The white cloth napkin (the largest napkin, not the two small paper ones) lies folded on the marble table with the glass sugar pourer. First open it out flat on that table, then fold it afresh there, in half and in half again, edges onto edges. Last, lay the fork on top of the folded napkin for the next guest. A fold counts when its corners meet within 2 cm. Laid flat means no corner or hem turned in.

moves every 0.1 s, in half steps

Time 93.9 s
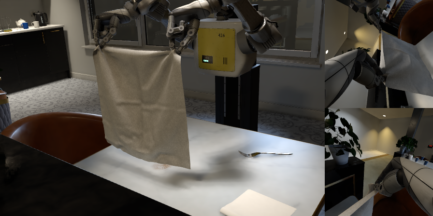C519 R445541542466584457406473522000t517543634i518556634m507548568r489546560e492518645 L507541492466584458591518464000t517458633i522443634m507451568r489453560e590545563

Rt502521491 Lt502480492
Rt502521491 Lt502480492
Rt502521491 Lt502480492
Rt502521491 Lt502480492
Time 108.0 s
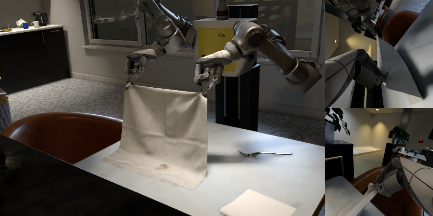C519 R466583569465586463408477532000t517543634i520556634m507548568r489546560e482511654 L529584519466586463585512449000t517458634i518444634m507451568r489453560e629586563

R546570558507530475500t502521491 L545566560509528478500t502479492
R546570558507530475500t502521491 L544568560509526478500t502479491
R546570558507530475500t502521491 L544568558509526476500t502479491
R545570560507530475500t502521491 L544568558509526476500t502479491
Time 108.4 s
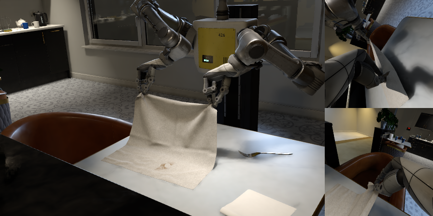C519 R476598581473593473414490550000t517543634i520556634m507548568r489546560e479518652 L539598531474593472576502434000t517458634i518444634m507451568r489453560e636589565

R545568560507528475500t502521491 L544568560509526476500t502479491
R546568558507528475500t502521491 L545566562509526478500t502479491
R545566560507528477500t502521491 L545562560509526478500t502479491
R543556555507524481500t502521491 L541554554509522482500t502479491
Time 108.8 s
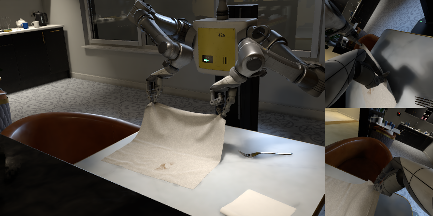C519 R485612593484597481425500566000t517543634i520556634m507548568r489546560e475527651 L549612543484597481562495422000t517458634i518444634m507451568r489453560e642592567

R539548549509518486500t502521491 L536546550509518486500t502479491
R537542544509516488500t502521491 L536540546510516491500t502479491
R537542544508514490500t502521491 L534538545510514491500t502479491
R534538545508514490500t502521491 L534538545510514491500t502479491
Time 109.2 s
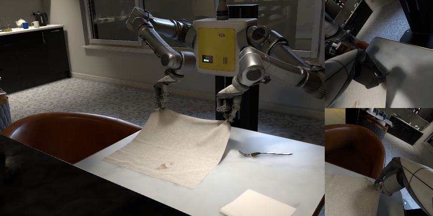C519 R493622603490599488434502575000t517543634i521556634m507548568r489546560e473534650 L557622552490599488552495415000t517458634i518444634m507451568r489453560e647595570

R533538547510514491500t502521491e496532494 L534536545510514491500t502479491
R534536545508512490500t502521491e498530493 L534536545508514490500t502479491
R536538546508512490500t502521491 L536536546508512490500t502479491
R534536545508514490500t502521491 L533536547507512492500t502479491
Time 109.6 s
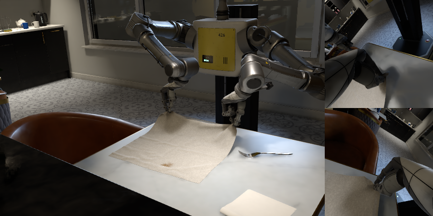C519 R501630612495600495441501581000t517543634i521556634m507548568r489546560e471539649 L564630562496600495544497410000t517458634i518443634m507451568r489453560e652597573

R532536544508514490500t502521491 L532534544507512492500t502479491
R525528535507510494500t502521491 L525528535507510492500t502479491
R518518526504508495500t502521491 L519518524506508496500t502479491
R509508514503504497500t502521491 L509508514t502479491
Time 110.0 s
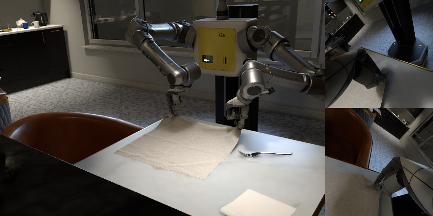C519 R506636619499600499448500585000t517543634i521556634m507548568r489546560e470545649 L570636569500600500537500407000t517458634i518443634m507451568r489453560e655599575

Rt502521491 L503500508501502498500t502479491
Rt502521491 Lt502479491
Rt502521491 L499498502t502479491
Rt502521491 Lt502479491
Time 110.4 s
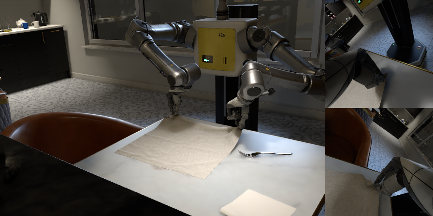C519 R507637620500600500448500585000t517543634i521556634m507548568r489546560e470546649 L570636569500600500536500407000t517458634i518443634m507451568r489453560e655599575

Rt502521491 Lt502479491
Rt502521491 L499498502t502479491
Rt502521491 L498498499t502479491
Rt502521491 Lt502479491
Rt502521491 Lt502479491
